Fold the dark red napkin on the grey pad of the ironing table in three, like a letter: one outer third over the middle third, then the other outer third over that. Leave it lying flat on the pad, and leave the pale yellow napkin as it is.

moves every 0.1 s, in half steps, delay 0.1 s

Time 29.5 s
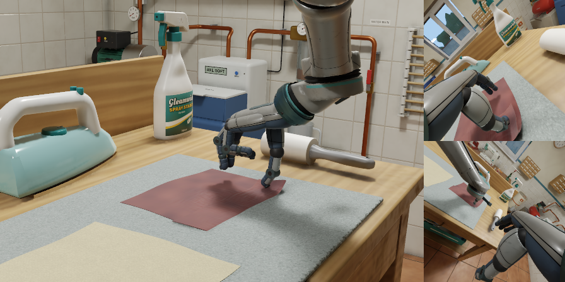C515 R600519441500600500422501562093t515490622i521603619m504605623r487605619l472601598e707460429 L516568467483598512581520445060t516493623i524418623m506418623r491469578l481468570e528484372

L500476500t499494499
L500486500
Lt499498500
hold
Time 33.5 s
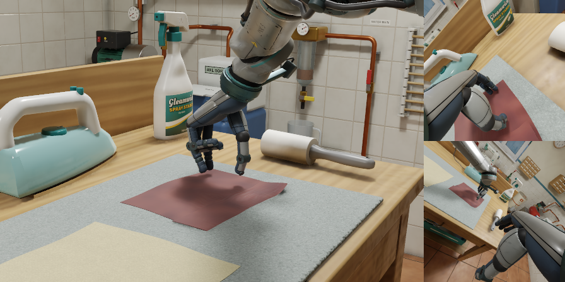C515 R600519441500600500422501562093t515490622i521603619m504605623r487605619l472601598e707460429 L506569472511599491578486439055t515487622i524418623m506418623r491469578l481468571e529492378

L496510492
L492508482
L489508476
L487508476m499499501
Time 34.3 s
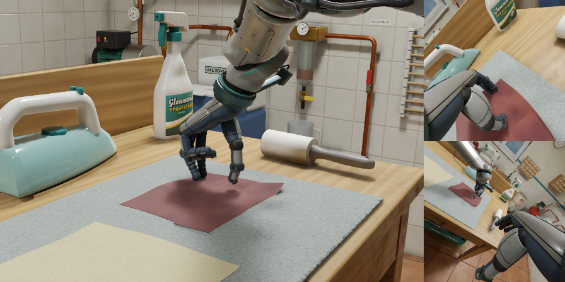C515 R600519440500600500422500562093t515490622i521603619m504605623r487605619l472601598e707460429 L503570467510599492578487438054t515487622i524418623m507418623r491469578l481468571e525491373

L494480502498500496500
L494476504496500496500
L482480508496500496500
L464486511494500494500m500501499
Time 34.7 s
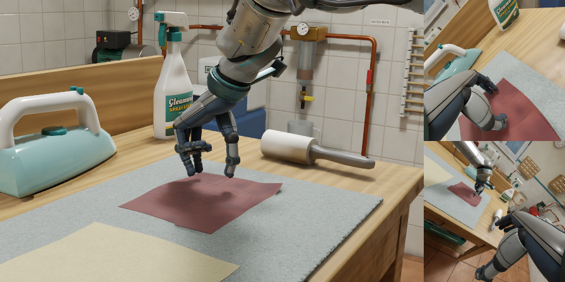C515 R600519441500600500422501562093t515490622i521603619m504605623r487605619l472601598e707460429 L502567466513599490578484439055t515487622i524418623m506417623r491469578l481468571e525490372

L456492513492500492500
L456494513492500492500
L466500501496500494500
L474506487
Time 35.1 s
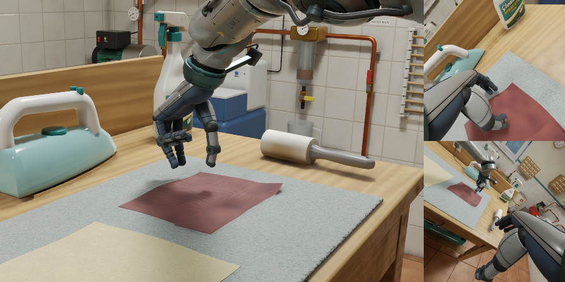C515 R600519441500600500422500562093t515490622i521603619m504605623r487605619l472601598e707460429 L494565468518597485576477440055t515487622i524418623m506418622r491469578l481468571e529494378

L476510481
L476510481
L484508490
hold
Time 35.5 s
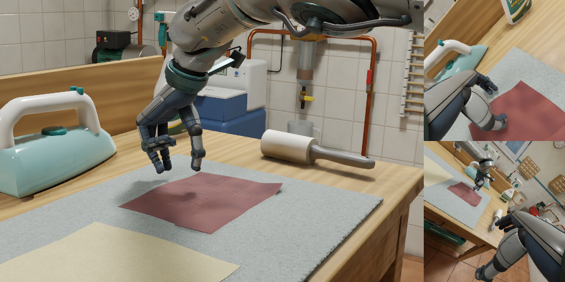C515 R600519440500600500422500562093t515490622i521603619m504605623r487605619l472601598e707460429 L488566465519597485576476440055t515487622i524418623m506418622r491469578l481468571e527496377

hold
L502498500
L500498498500498500500t500502500i500498500m500498500
L498498496504486504500
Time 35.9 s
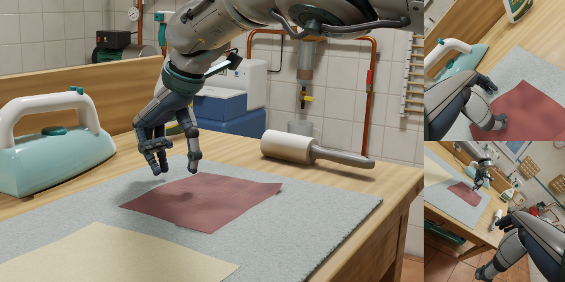C515 R600519441500600500422500562093t515490622i521603619m504605623r487605619l472601598e707460429 L488567465519597485576476440055t515487622i524418623m506418622r491469578l481468571e527497377

L498498496508472506500t500504500i500496500m500496500
L500498494508468508500
L500498496508466508500t500504500i500496500m500496500
L500498496506466508500t500502500
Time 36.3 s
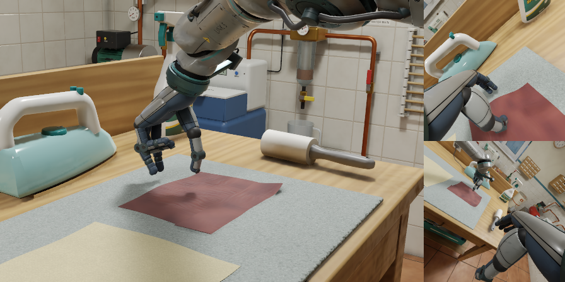C515 R600519441500600500422501562093t515490622i521603619m504605623r487605619l472601598e707460429 L487566464517598492586481453062t515491622i524415623m506414622r491469578l481468571e526494375

L500498496506466508500t500503500i500496500m500496500
L500500494508466508500
L500500494508468508500t500504500i500497499m500496500
L500500496508468508500
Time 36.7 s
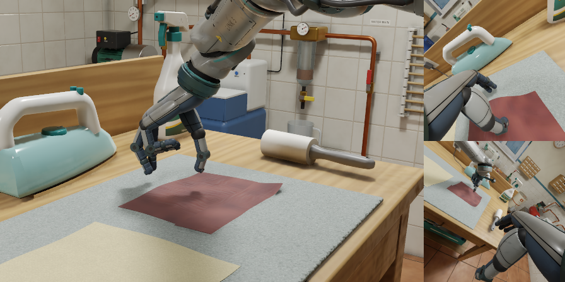C515 R600519441500600500422501562093t515490622i521603619m504605623r487605619l472601598e707460429 L487566464512599502596488475069t515494622i524410623m506410622r491469578l481468570e527491375

L500500496508466508500t500504500i500497499m500497500
L500500496508466508500
L500502496506466508500t500503500i500496499m500497500
L502502496506468508500i500497500
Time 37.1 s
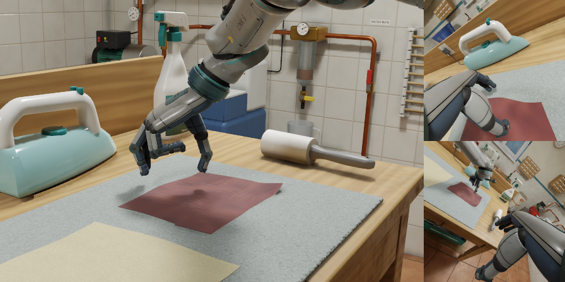C515 R600519441500600500422501562093t515490622i521603619m504605623r487605619l472601598e707460429 L487566463505599510600495500076t515498622i524407622m506407622r491469578l481468571e529490377

L502502496508468508500t500503500i500497499m500496500
L500502496508466508500i500498500
L500504496506466506500
L500504496506468508500
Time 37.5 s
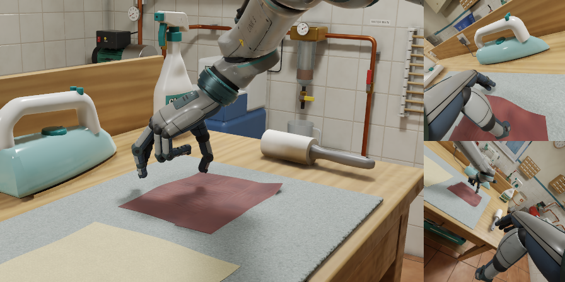C515 R600519441500600500422500562093t515490622i521603619m504605623r487605619l472601598e707460429 L487567462496599516597500525083t515501622i524403621m506403622r491469578l481468571e531490381

L502504496508468508500
L502504496508466508500
L502504496508466508500
L502506498508468508500
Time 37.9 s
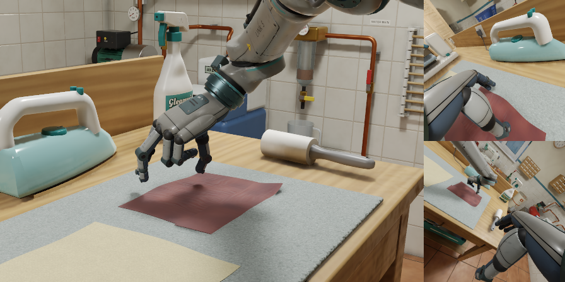C515 R600519441500600500422500562093t515490622i521603619m504605623r487605619l472601598e707460429 L486567461486597519587503549084t514502622i524403621m506403622r491469578l481468570e535491385

L500506498506468508500
L500506498506468508500
L502506498508470506500
L502512498504480504500
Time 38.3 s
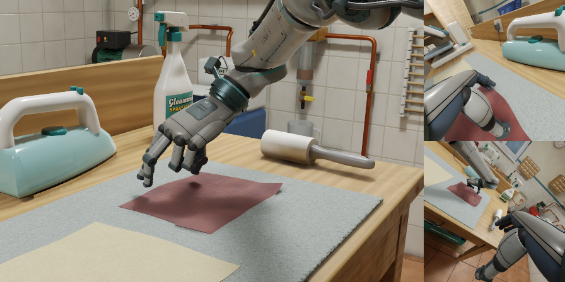C515 R600519441500600500422500562093t515490622i521603619m504605623r487605619l472601598e707460429 L486568461475595520572504569084t514502622i524403621m506403622r491469578l481468571e539495391

L500518498
L500518500500500500500
L498514500t501499500m500502500
Lt501493501i500503501m500505501r500500499l501500499
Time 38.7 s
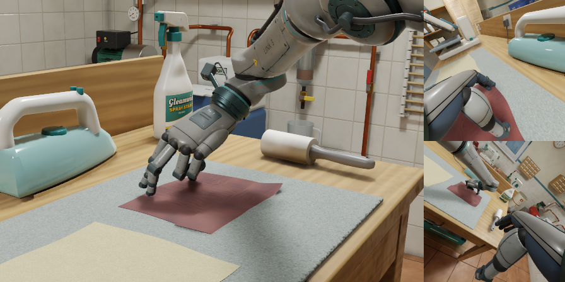C515 R600519441500600500422500562093t515490622i521603619m504605623r487605619l472601598e707460429 L486571461472594520566504575084t514502622i524403621m506403622r491469578l481468570e541499393

Lt501486501i499507502m500509501r500501496l502501496
Lt500478500i499510502m500511500
Li499509502m500509500r500501496l502500496
L496510498496500502500t500477498i500510501m500510499r500501496l502500496
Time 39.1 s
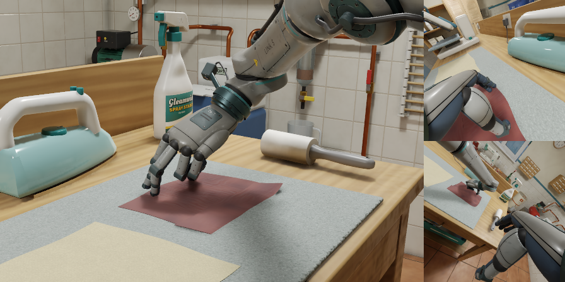C515 R601519440500600500422500562093t515490622i521603619m504605623r487605619l472601598e707460429 L487571461473594521566503575071t516496622i523409623m506411623r491469575l482469567e540499393

Lt500481497i500509501m500510499r500501496l502500496
Lt500485497i500509500m500510498r500501496l501501496
Lt500490498i500507500m500510499r500501496l501501496
L502506502498500500500t499498499m499507499r500501496l500501496
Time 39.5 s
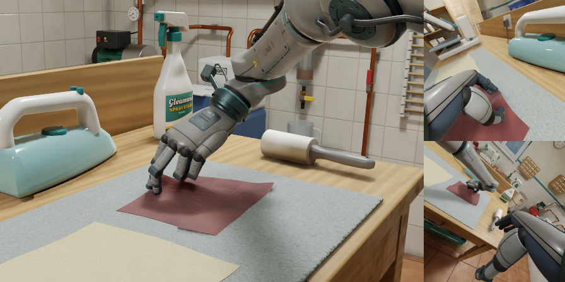C515 R600519440500600500422500562093t515490622i521603619m504605623r487605619l472601598e707460429 L486572460471594519566504575038t517472620i523421624m507419622r491471572l483469562e541499393

L502506502i500505499m499509500r500501496
Lt499500501i500506499m499509500r500500496l500500498
Lt499501501i500504499m500508500r500500496
Lt499502502i500501500m500505500l501499501
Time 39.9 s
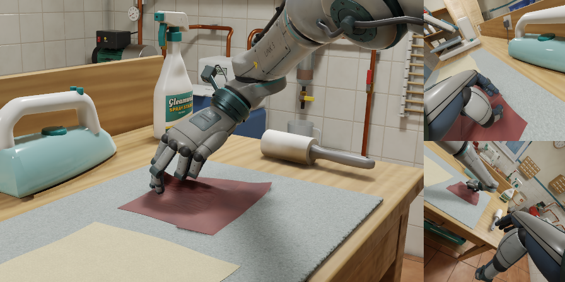C515 R600519440500600500422500562093t515490622i521603619m504605623r487605619l472601598e707460429 L486572460471594518565506575029t516470619i523428623m506425622r492472568l483470558e541500393

Lt499503501m500504500r500499499l501499503
Lr500499502l500499505
Lt500502501l500500502
Lt500506501i501496500m500499500r500500503l500500502
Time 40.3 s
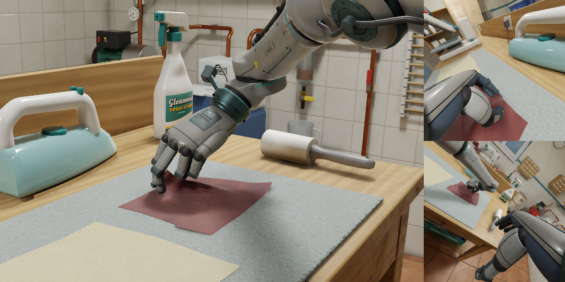C515 R600519440500600500422500562093t515490622i521603619m504605623r487605619l472601598e707460429 L486572460471594518565506576029t516472621i523429623m507427622r492471568l483469559e541500394

L500506504t499514501i501489500m500491500r500499503l500501506
Lt499519501i501485500m500486500l500500505
L500504502t499520501i500488500m499485501r500499503l499498509
Lt499520501m499492500r500499503
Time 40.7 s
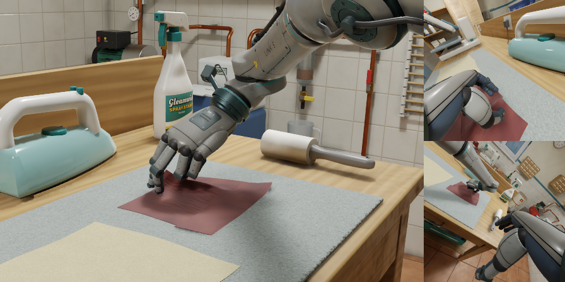C515 R600519440500600500422500562093t515490622i521603619m504605623r487605619l472601598e707460429 L486572460471594518565505576043t516478621i524420623m507420623r492470572l483470564e541500394

L502506502t498517500m500497500r500499503
Lt498514500i500499500r499499503
Lt497511499
Lr500500502
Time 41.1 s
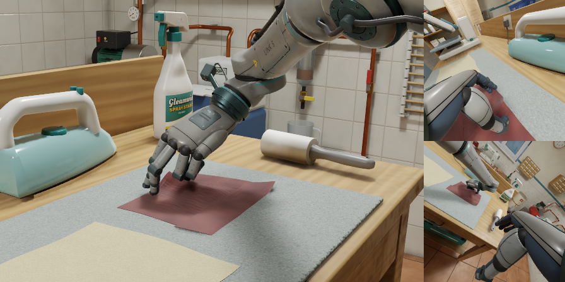C515 R600519440500600500422500562093t515490622i521603619m504605623r487605619l472601598e707460429 L486571460471594519565505576066t517493622i524413623m506412623r492469576l481468570e541499393

hold
Lt497504500
Lt497503500
Lt496502500
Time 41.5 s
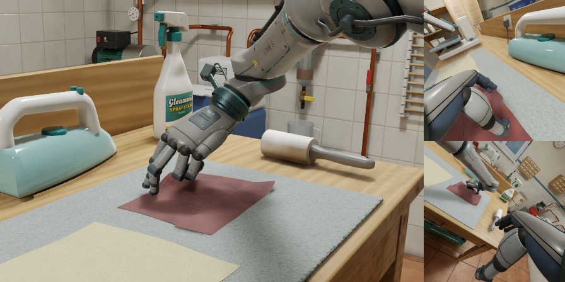C515 R600519440500600500422500562093t515490622i521603619m504605623r487605619l472601598e707460429 L486571460471594519565504576070t516497621i524412623m507412623r492468578l482467570e541499393

Lt496502500
Lt496501500
Lt496500500
Lt496499500
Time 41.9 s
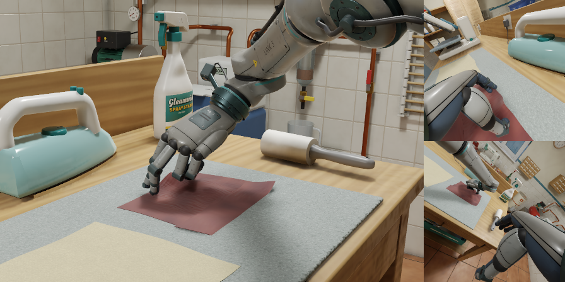C515 R600519440500600500422500562093t515490622i521603619m504605623r487605619l472601598e707460429 L486571461471594519565504576069t516496621i524412623m507412623r492468578l482467570e541499393

Lt496498499
Lt496497499
hold
L500502498t495498500
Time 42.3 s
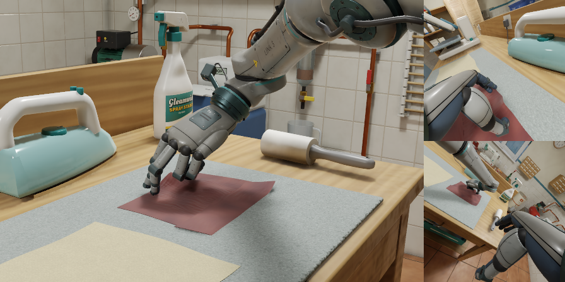C515 R600519441500600500422500562093t515490622i521603619m504605623r487605619l472601598e707460429 L486572461472594519565504576068t516495621i524412623m507412623r492468578l482467570e541499393

L500494498
L500486498t496499500
L500480500t500501501m500501500
L498482500498510498500t503500501r500500499
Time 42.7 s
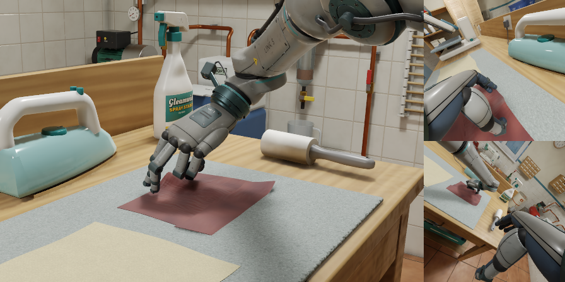C515 R600519441500600500422501562093t515490622i521603619m504605623r487605619l472601598e707460429 L486570460472594519565505575066t511493621i524412623m507412623r492468578l482467570e541498393

L498490502494524494500t504495501i500503500m500504500r500501497l501501498
L498494502492532492500t503499500i500501500m500501500r500500499l501500500
L498494502492534490500t501494500i500503500m500504500r500501498l501500499
L498496502492536490500t500499500i499500500m500501500r500500501l500500501
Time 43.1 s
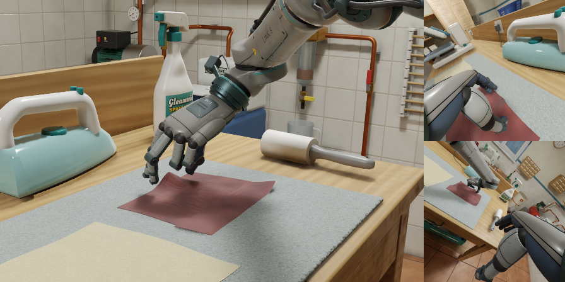C515 R600519441500600500422500562093t515490622i521603619m504605623r487605619l472601598e707460429 L486568461478596519576505565061t515491622i524414623m507415623r492469577l482468569e538494390

L498498502492534492500t500494500i500502500m500504500r500501499l500500499
L498496502494534492500t500501500i500501500m500501500r499500501l500500501
L498496502492534490500t500501500i501500500m500499500l500500501
L498496502492534490500i500500499
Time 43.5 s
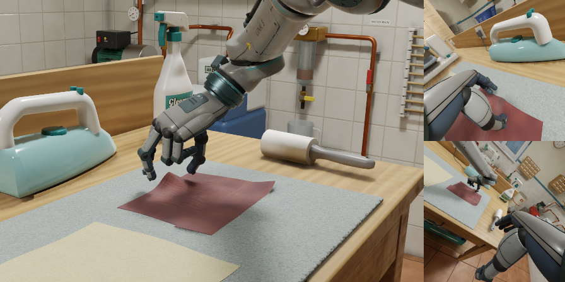C515 R600519441500600500422500562093t515490622i521603619m504605623r487605619l472601598e707460429 L486567461489598518591503542056t515487622i524416623m506417623r492469577l482468569e534490384

L498498504492536490500i500499500m500499500
L498500504492534490500t500497500i500501500m500503500r500500499
L498500504492534492500t500499500i500502500m500501500r501500500
L498500504494534492500t500497500i500504500m500501500r500500499
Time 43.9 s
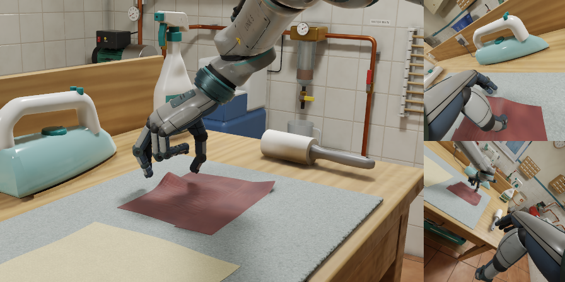C515 R600519441500600500422500562093t515490622i521603619m504605623r487605619l472601598e707460429 L486566462500599513599498517058t515489622i524415623m507416623r491469578l481468570e531489380

L498500502494536490500t500493499i500505500m500503499r500501497l501500498
L498500502492534490500t500499500i500499500m500501500r499500500l501499501
L498500504492534492500t500502500i500498500m500499500r500500501
L498502504492534492500i500498500m500498500r500499501
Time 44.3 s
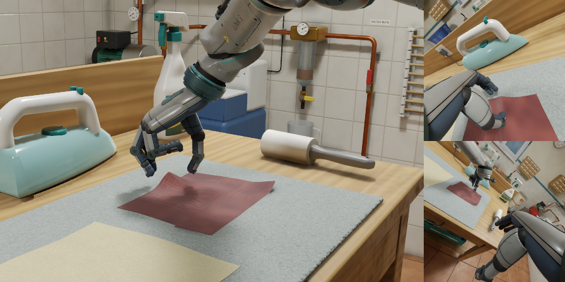C515 R600519440500600500422500562093t515490622i521603619m504605623r487605619l472601598e707460429 L486566462509599506599491490049t515484621i524420623m506419622r491469577l482468569e528490376

L500502504492534490500m500499500
L500502504492534490500
L498504504492534492500
L498504504494536492500
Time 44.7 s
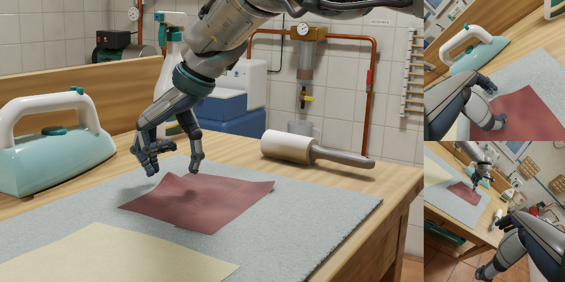C515 R600519441500600500422500562093t515490622i521603619m504605623r487605619l472601598e707460429 L486567463516599496593484466055t515487622i524418623m507417623r491468579l482467570e527492375

L500504504492536490500
L500502502494524492500
hold
L500500500500502500500
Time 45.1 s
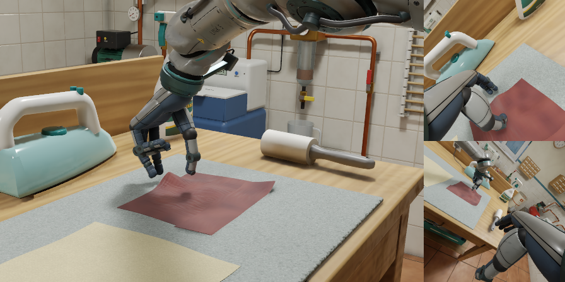C515 R600519441500600500422500562093t515490622i521603619m504605623r487605619l472601598e707460429 L486567463520597487581476446055t515488622i524418623m507417623r491468579l482467571e527496376

L500500500
hold
L502504500
L506508500
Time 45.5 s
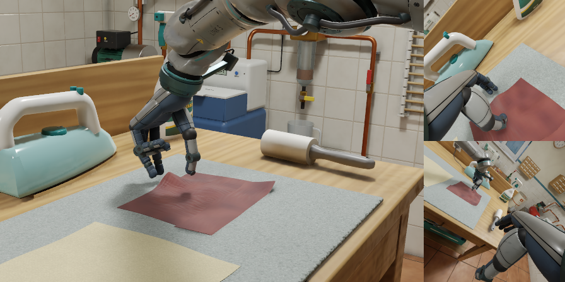C515 R600519441500600500422500562093t515490622i521603619m504605623r487605619l472601598e707460429 L486567463520597487580476446055t515488622i524418623m507417623r491468579l482467571e527496376

L506512498
L506512498
L508508496
L512504494m500501500
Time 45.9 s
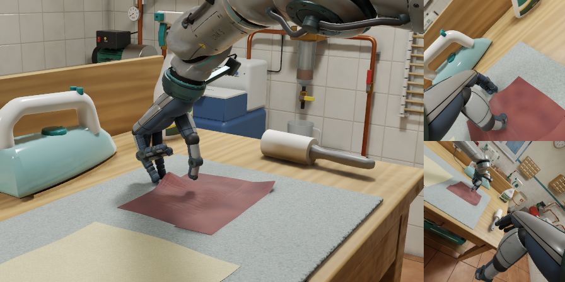C515 R600519441500600500422500562093t515490622i521603619m504605623r487605619l472601598e707460429 L488569463520597487580476446055t515488622i524418623m507417623r491468579l482467571e526496376

L512502492t500497500i500502500m500502500l501500500
L512502492500500502500t500492499i500504500m500504500r500501496l501501498
L512502492t501489499i499506500m500505500l501501496
L512502492t500502500i500499500m500500501r500501500l500500501
